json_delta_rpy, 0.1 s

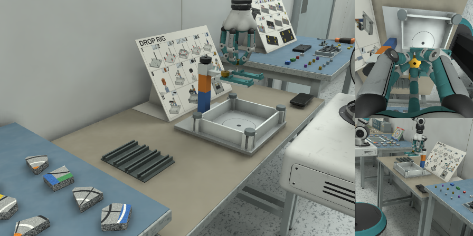R 490 -242 222, 0 0 -100, -63 77 0, 20, tips 0 -17 146, 18 -5 146, 11 16 147, -10 15 146, -16 -4 146. Base. Camera 36 642 471, 56 -71 -42, -79 -62 0

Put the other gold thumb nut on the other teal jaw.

{"arm": {"position": {"x": 0.1, "y": -0.3, "z": -1.4}, "grip": 0.03}}
